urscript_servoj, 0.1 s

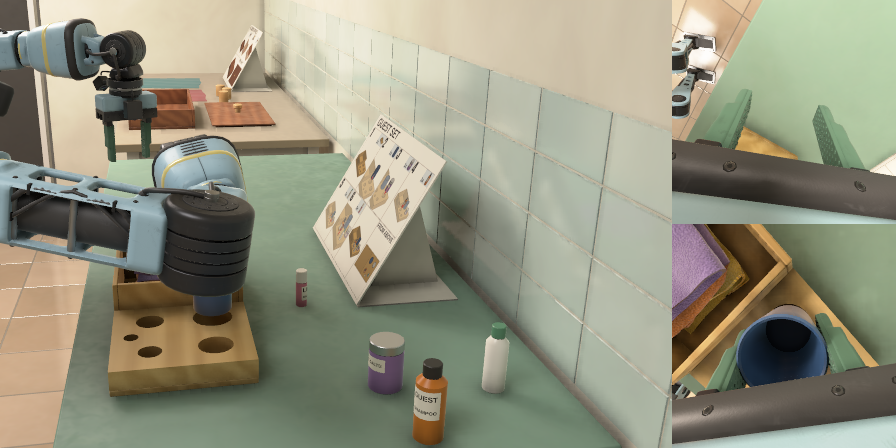R joints 103 49 -83 123 71 -79 38, 466 -164 911, 24 17 -95, 58 -81 0, 60. L joints 127 52 -96 98 -82 93 -44, 518 298 1004, -1 1 -100, 100 0 -1, 61. Torso joints 418. Base. Camera -52 -1186 1391, 56 76 -33, 81 -59 2
servoj([1.7935, 0.8564, -1.4474, 2.1382, 1.2380, -1.3731, 0.6606]) # right
rq_move(117) # right
servoj([2.2229, 0.9064, -1.6743, 1.7092, -1.4334, 1.6231, -0.7727]) # left
rq_move(113) # left
set_torso([0.418])
set_base([0.000, 0.000, 0.0000])

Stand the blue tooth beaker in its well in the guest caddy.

servoj([1.7907, 0.8555, -1.4553, 2.1364, 1.2306, -1.3677, 0.6618]) # right
rq_move(139) # right
